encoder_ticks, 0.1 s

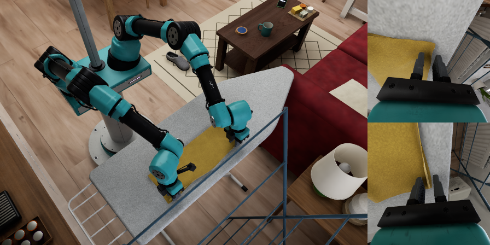R joints -11 61 62 -28 51 -68, 841 -139 910, 23 1 -97, 97 6 24, 22. L joints -7 59 61 -25 58 111, 823 217 910, 12 1 -99, 99 4 12, 22. Camera 1168 -358 2008, -43 35 -83, 63 78 0
1918,2738,2754,1730,2623,1279,22,1974,2718,2741,1764,2707,3308,22

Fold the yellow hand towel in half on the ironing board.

1917,2762,2686,1745,2663,1255,25,1973,2740,2677,1775,2746,3289,22
